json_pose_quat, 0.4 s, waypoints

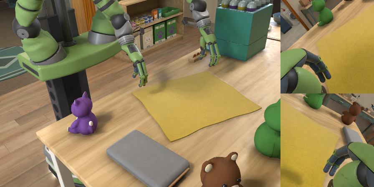R 555 -14 78, 0 0 -100, 94 -34 0, 72, tips 15 -2 144, 23 84 144, 6 84 144. L 670 317 78, 0 0 -100, -94 34 0, 71, tips 15 2 145, 23 -84 144, 6 -85 144. Camera 1297 -665 613, -64 56 -53, 69 72 -6
{"right": {"position": [0.555, -0.014, 0.078], "rotation": [0.002, 0.820, 0.573, 0.001], "gripper": 0.072, "thumb": [0.015, -0.002, 0.144], "index": [0.023, 0.084, 0.144], "middle": [0.006, 0.084, 0.144]}, "left": {"position": [0.670, 0.317, 0.078], "rotation": [0.002, -0.572, 0.820, 0.000], "gripper": 0.071, "thumb": [0.015, 0.002, 0.145], "index": [0.023, -0.084, 0.144], "middle": [0.006, -0.085, 0.144]}}

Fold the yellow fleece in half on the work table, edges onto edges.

{"right": {"position": [0.552, -0.014, 0.016], "rotation": [0.002, 0.822, 0.569, 0.001], "gripper": 0.071, "thumb": [0.015, -0.003, 0.144], "middle": [0.006, 0.084, 0.143]}, "left": {"position": [0.669, 0.317, 0.015], "rotation": [0.001, -0.569, 0.822, 0.000], "thumb": [0.015, 0.003, 0.144], "middle": [0.006, -0.084, 0.144]}}
